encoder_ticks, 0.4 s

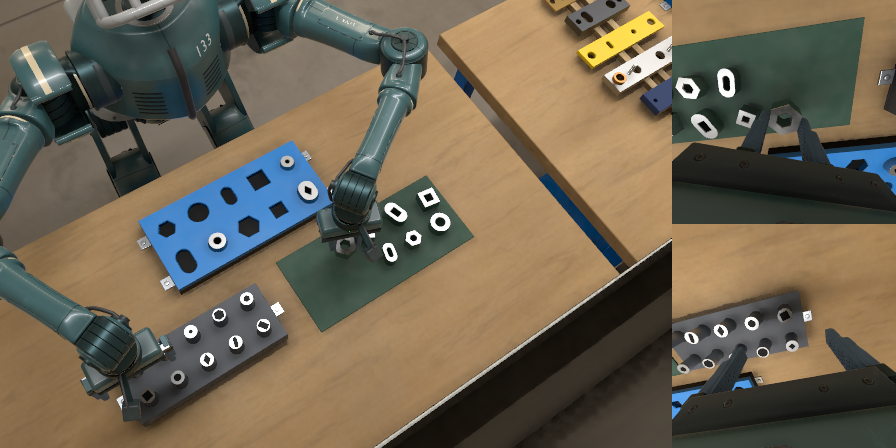R joints 106 43 -96 69 -81 99 -154, 556 -309 132, 0 0 -100, 1 -100 0, 110. L joints 100 30 -96 85 -81 90 -145, 515 132 71, 0 0 -100, -33 -94 0, 40. Torso joints 253. Base. Camera 882 -210 1253, -31 27 -91, 53 84 6
3254,2533,952,2836,1132,3170,298,110,3187,2387,960,3011,1125,3074,401,40,253,0,0,2048

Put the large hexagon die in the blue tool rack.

3253,2534,952,2837,1131,3169,299,110,3211,2357,981,3124,1149,3083,500,30,254,0,0,2048
